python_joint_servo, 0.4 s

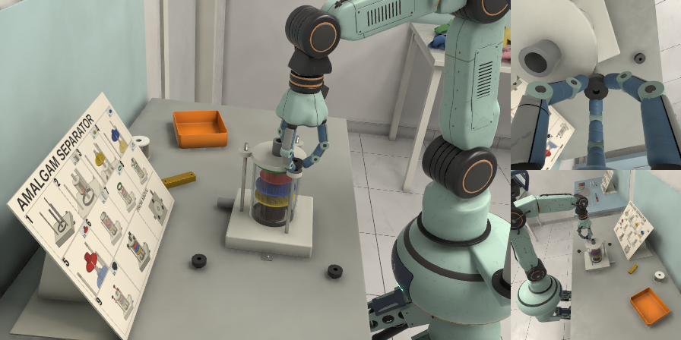R joints -20 -7 103 -4 74 -97, 350 117 209, 0 0 -100, -47 88 0, 23, tips 0 -18 146, 18 9 146, -17 10 146. Torso joints 155. Base. Camera 494 969 685, -7 -86 -51, -100 4 7
arm.servo_j([-0.351, -0.120, 1.791, -0.069, 1.285, -1.700])
arm.gripper.move(0.023)
arm.move_thumb(0.000, -0.018, 0.146)
arm.move_index(0.018, 0.009, 0.146)
arm.move_middle(-0.017, 0.010, 0.146)
torso.move(0.155)
base.move(0.000, 0.000, 0.000)

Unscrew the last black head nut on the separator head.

arm.servo_j([-0.352, -0.115, 1.782, -0.070, 1.292, -1.971])
arm.gripper.move(0.024)
arm.move_thumb(0.000, -0.020, 0.146)
arm.move_index(0.020, 0.010, 0.146)
arm.move_middle(-0.019, 0.011, 0.146)
